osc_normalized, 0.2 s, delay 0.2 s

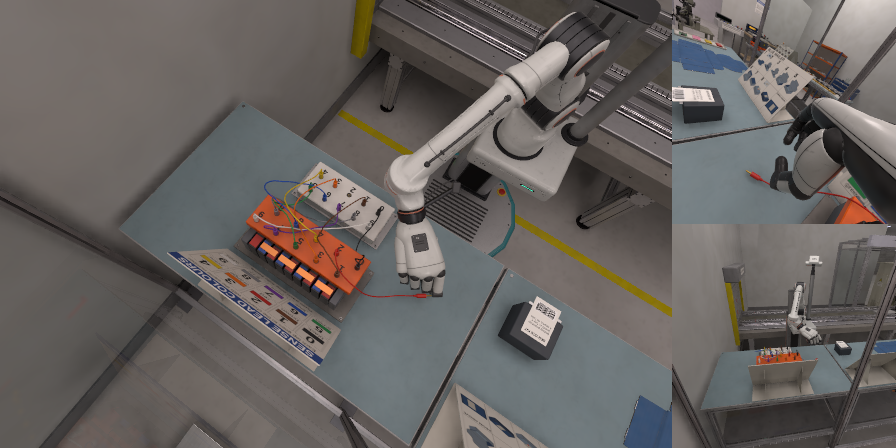R 673 -51 167, 5 31 -95, 76 60 24, 12, tips 24 42 155, 25 91 157, 9 62 105, -14 57 94, -30 55 85. Base. Camera 1004 -185 1113, -32 -14 -94, -53 84 5

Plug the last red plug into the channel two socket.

[0.005, -0.060, -0.132, 0.106, 0.210, -0.125, 0.82, 0.000, 0.000, 0.000, 0.000, 0.000, 0.000, 0.000, 0.000, 0.000, 0.000, 0.000, 0.000, 0.000, 0.000, 0.000, 0.000, 0.000, 0.000]
